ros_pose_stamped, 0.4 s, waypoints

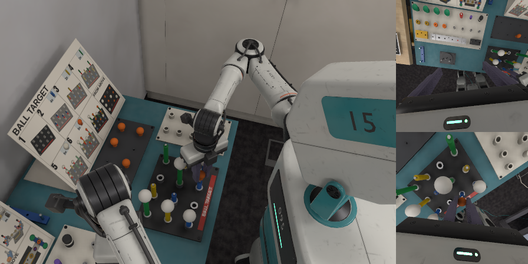R 286 -268 956, 0 0 -100, -88 -48 0, 25. L 470 59 1216, 0 0 -100, 0 -100 0, 128. Camera 374 313 1949, -7 -60 -80, -100 4 6
right_pose: {position: {x: 0.2861, y: -0.2684, z: 0.9561}, orientation: {x: -0.860, y: 0.510, z: 0.001, w: 0.001}}
right_gripper: {position: 0.0249}
left_pose: {position: {x: 0.4697, y: 0.0592, z: 1.2160}, orientation: {x: 1.000, y: 0.001, z: 0.000, w: 0.000}}
left_gripper: {position: 0.1280}

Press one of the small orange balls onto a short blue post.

right_pose: {position: {x: 0.2865, y: -0.2686, z: 0.9510}, orientation: {x: -0.861, y: 0.509, z: -0.001, w: -0.001}}
right_gripper: {position: 0.0001}
